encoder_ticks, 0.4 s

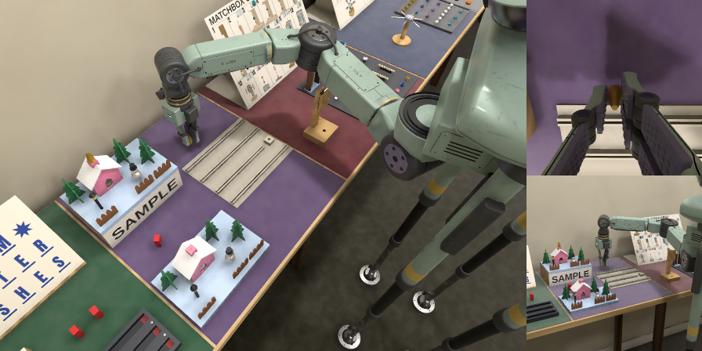R joints 35 98 -88 85 -83 92 61, 798 73 53, 0 0 -100, -20 -98 0, 13. Torso joints 613. Base. Camera 305 590 827, 25 -52 -82, -90 -44 0
2451,3158,1046,3010,1108,3100,2745,13,613,0,0,2048

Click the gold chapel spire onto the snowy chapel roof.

2416,3209,1088,3065,1162,3135,2843,0,613,0,0,2048
